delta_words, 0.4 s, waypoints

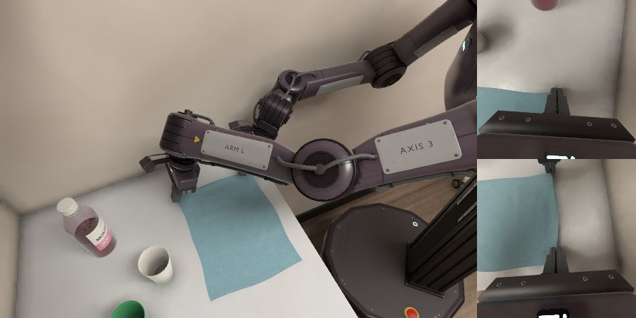R -23 664 517, -42 89 -17, -41 -1 91, 1. L -203 665 438, -31 94 -14, -42 0 91, 1. Camera 1445, -4 76 64, 100 5 0

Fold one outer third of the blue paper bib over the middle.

R right 1 up 56 away 24 tipaway 3 cw 12 tipleft 2 close 1 L left 3 up 57 away 24 tipaway 0 close 1
